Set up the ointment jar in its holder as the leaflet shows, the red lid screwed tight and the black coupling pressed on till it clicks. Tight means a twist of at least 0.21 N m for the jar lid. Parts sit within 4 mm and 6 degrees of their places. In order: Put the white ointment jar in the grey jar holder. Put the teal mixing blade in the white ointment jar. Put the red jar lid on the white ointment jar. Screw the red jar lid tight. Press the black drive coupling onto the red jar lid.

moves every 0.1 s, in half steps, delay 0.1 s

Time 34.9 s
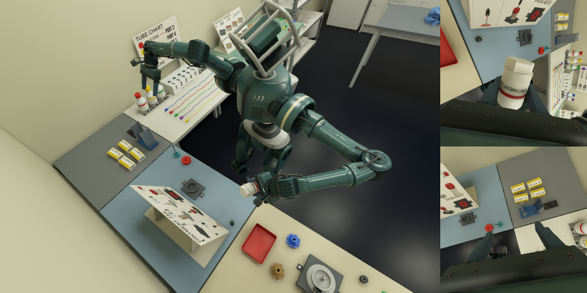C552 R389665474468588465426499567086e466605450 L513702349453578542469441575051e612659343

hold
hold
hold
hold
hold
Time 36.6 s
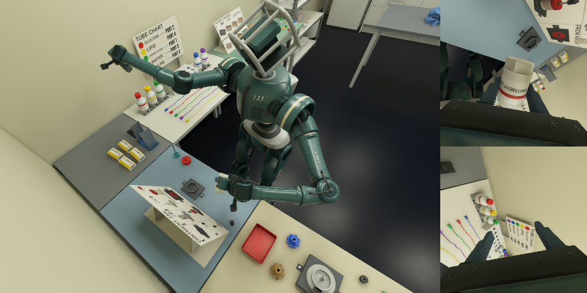C552 R353637505456551574444420522086e444633443 L479713365459567562413450496051e578686333

R441420455595500518500 L426518533547458490500
R448430432594498520500 L426516533548460492500
R456446412592496522500 L425514531547460497500
R462460398593492524500 L423514531548460501500
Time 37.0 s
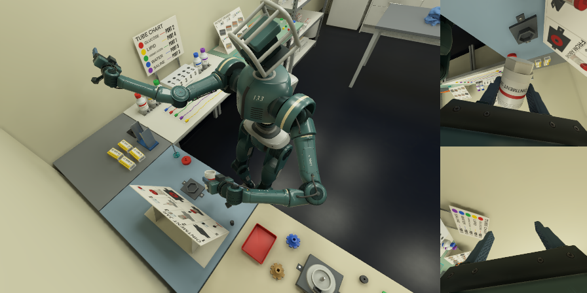C552 R341621495454489588455417466086e436654446 L464717372444548568417465456051e570695336

R473476383593488526500 L423514529548458504500
R486490376590486529500 L424514527547458507500
R499504370588482532500 L424512527546458511500
R514514373584478533500 L428512524545460514500
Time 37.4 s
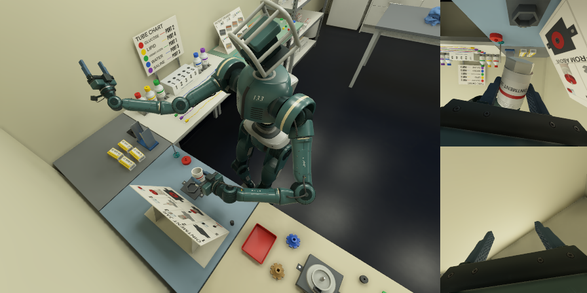C552 R336617470457431558474449418086e431673453 L448720378424523561436484425051e565706343

R528522372585474535500 L441510519536468512500
R541526376581470536500 L458506513525476508500
R555530381577466535500 L479502505512486505500
R566534385576462533500 L494502501505494503500
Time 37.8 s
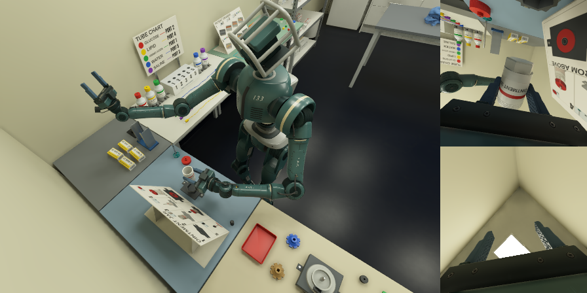C552 R343622444472404500499500400086e429687466 L436722382412504547453500412051e560718354

R576538392574462531500 L500500498
R582542399572462532500
R588548408571462530500 L500498500
R591550418570462526500
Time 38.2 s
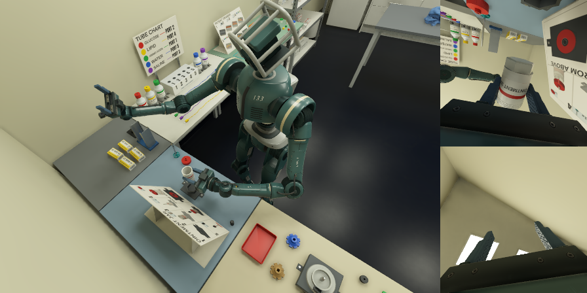C552 R359630422501414448519551416086e427692478 L436722382411503546454500411051e560720356

R595556425570464526500
R599560432570468526500
R599566441572472525500e488480544
R597572451572474525500
